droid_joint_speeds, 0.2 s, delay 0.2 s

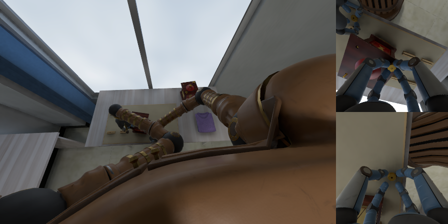R joints 28 48 -133 93 38 -63 -20, 365 -12 779, 0 0 -100, -44 90 0, 37, tips 0 -28 178, 29 0 179, -1 28 179, -28 1 179. L joints -79 50 116 109 -43 -83 -83, 506 172 939, 1 0 -100, -75 66 -1, 18, tips 0 19 178, 19 -2 177, 0 -19 177, -19 2 177. Torso joints 625. Camera 95 -23 1848, 41 -15 -90, -35 -94 0

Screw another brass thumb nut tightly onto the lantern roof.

[0.00, 0.00, 0.00, 0.00, 0.00, 0.00, 0.00, 0.81, 0.000, 0.000, 0.000, 0.000, 0.000, 0.000, 0.000, 0.000, 0.000, 0.000, 0.000, 0.000, -0.02, -0.02, 0.00, 0.00, 0.02, 0.00, -0.04, 0.98, 0.000, 0.000, 0.000, -0.004, 0.006, -0.004, 0.000, 0.000, 0.000, 0.004, -0.006, -0.004, 0.000]
